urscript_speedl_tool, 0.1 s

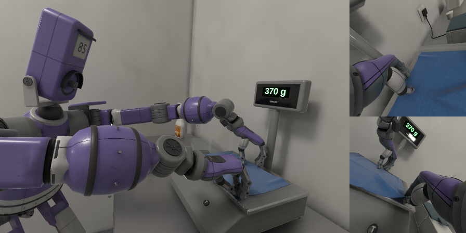R 170 252 376, 52 85 12, 83 -53 18, 0, tips 14 41 125, 18 52 126, 3 48 125, -12 47 122. L 294 258 552, 6 100 -2, -96 6 29, 29, tips 16 -25 125, 21 -69 125, 4 -69 125, -12 -70 122. Camera 1290, 1 17 98, 100 -4 0

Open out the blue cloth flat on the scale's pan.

speedl(in_tool([-0.021, 0.026, 0.017, 0.01, 0.03, -0.06]), a=5) # right
rq_move(255) # right
set_thumb([0.000, 0.000, 0.000]) # right
set_index([0.000, 0.000, 0.000]) # right
set_middle([0.000, 0.000, 0.000]) # right
set_ring([0.000, 0.000, 0.000]) # right
speedl(in_tool([-0.030, -0.040, 0.002, 0.05, -0.04, 0.05]), a=5) # left
rq_move(177) # left
set_thumb([0.000, 0.000, 0.000]) # left
set_index([0.000, 0.000, 0.000]) # left
set_middle([0.000, 0.000, 0.000]) # left
set_ring([0.000, 0.000, 0.000]) # left
